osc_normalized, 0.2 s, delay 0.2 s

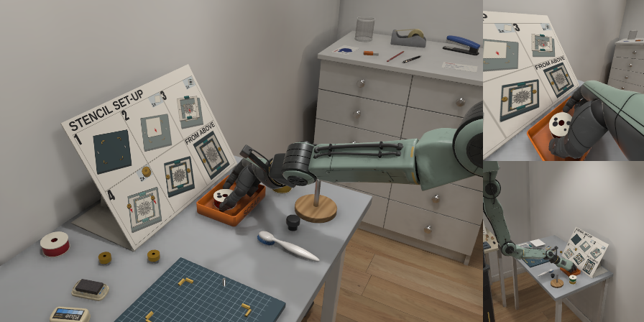R 611 -261 30, 64 7 -77, 11 -99 0, 41, tips 20 15 149, 20 98 150, 8 52 86, -13 49 76. Camera 422 639 658, 14 -85 -50, -99 -17 0

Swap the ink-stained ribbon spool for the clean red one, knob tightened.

[0.090, 0.074, 0.232, 0.005, -0.026, -0.030, 0.21, 0.000, -0.024, 0.000, 0.000, 0.030, 0.000, 0.000, 0.000, 0.000, 0.000, 0.000, 0.000]
